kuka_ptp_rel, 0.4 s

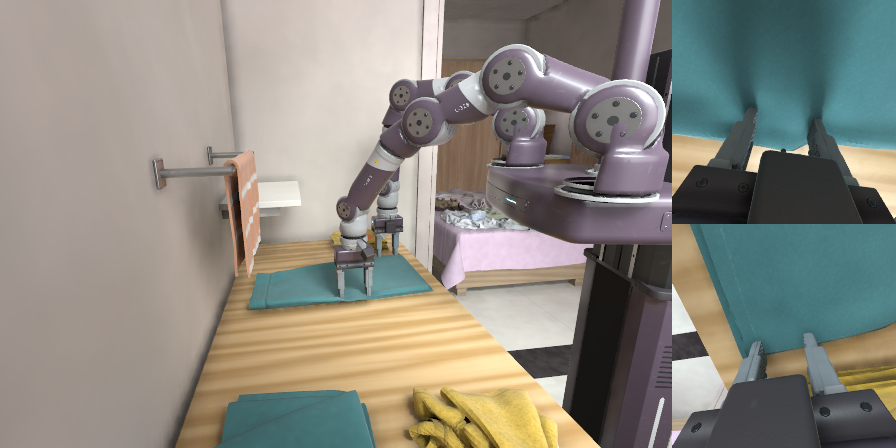R joints 30 59 19 95 1 7 -136, 375 -369 801, 0 1 -100, 97 26 0, 45. L joints -33 64 38 41 0 38 -42, 465 -75 797, 0 0 -100, -96 -26 0, 60. Torso joints 784. Base. Camera 405 776 1212, 12 -96 -26, -99 -11 -3

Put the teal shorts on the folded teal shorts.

R: PTP_REL {A1 -0.12, A2 -2.04, A3 -1.94, A4 -0.77, A5 -0.04, A6 4.80, A7 -0.09}
